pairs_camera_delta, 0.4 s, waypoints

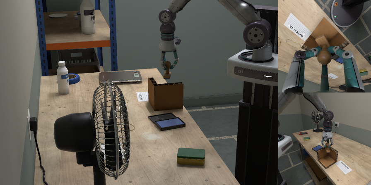R 126 -114 2061, 2 94 35, 39 32 -86, 19, tips 0 -16 121, 13 8 121, -15 8 121. Camera 1697, -2 -94 -35

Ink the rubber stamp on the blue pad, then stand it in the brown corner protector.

position x=-1 y=+73 z=+26 rotation rx=-0.1 ry=-0.2 rz=-0.1 grip=-15 thumb thumb_x=+0 thumb_y=+5 thumb_z=-2 index index_x=-6 index_y=-3 index_z=-2 middle middle_x=+6 middle_y=-3 middle_z=-3
